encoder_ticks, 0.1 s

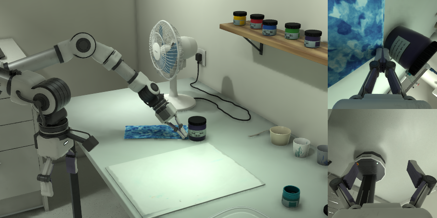R joints 133 0 56 0 -77 0, 679 -249 239, 0 0 -100, 0 -100 0, 96. L joints 117 37 67 46 -16 22, 732 550 19, 67 -5 -74, 73 21 65, 0. Torso joints 513. Camera 1233 -1062 806, -32 87 -37, 94 33 -2
3560,2048,2681,2048,1169,2048,96,3377,2465,2815,2571,1864,2293,0,513

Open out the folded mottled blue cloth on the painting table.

3556,2047,2672,2048,1164,2049,96,3339,2446,2738,2383,1780,2522,0,512
